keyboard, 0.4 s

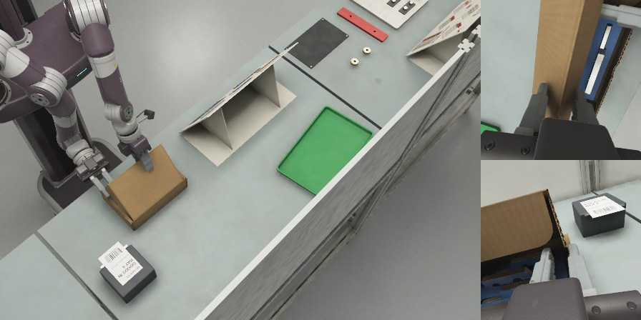R -344 1476 709, 65 17 -74, -76 5 -65, 22. L -242 1420 781, 22 95 -21, -67 31 67, 35. Base. Camera 1578, 3 87 49, 100 -4 0

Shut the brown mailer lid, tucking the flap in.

R> a17 r2 w6 L> a1 x2
